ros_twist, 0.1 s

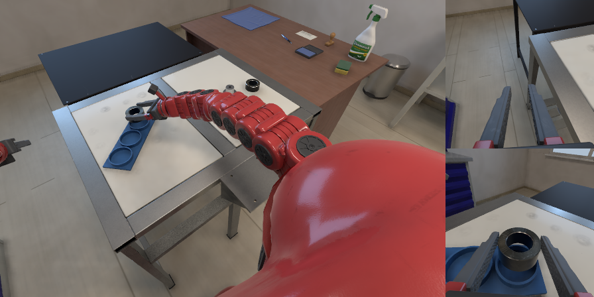R 842 -180 73, 77 54 -35, 58 -82 0, 66. L 888 177 94, 76 -16 -62, -18 -98 3, 27. Camera 146 -48 617, 50 -40 -77, -62 -78 0

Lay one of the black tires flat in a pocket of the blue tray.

right_twist: {linear: {x: 0.003, y: 0.006, z: -0.079}, angular: {x: 0.00, y: 0.00, z: 0.00}}
right_gripper: {position: 0.056}
left_twist: {linear: {x: 0.000, y: 0.000, z: 0.000}, angular: {x: 0.00, y: 0.00, z: 0.00}}
left_gripper: {position: 0.027}
